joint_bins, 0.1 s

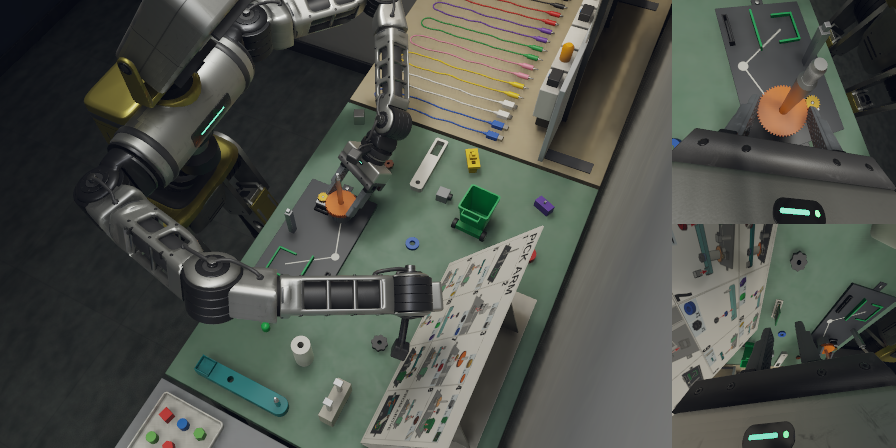R joints 102 18 -114 54 -46 81 -92, 547 -94 173, -19 33 -93, -86 -50 0, 31. L joints 85 57 -111 117 -60 50 -78, 302 110 65, -30 -60 -74, -89 45 0, 65. Torso joints 399. Base. Camera 739 -546 1231, -31 43 -85, 88 48 -7

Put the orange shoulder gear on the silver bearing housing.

128 128 128 128 128 128 128 72 127 127 128 128 128 127 128 128 128 128 128 128
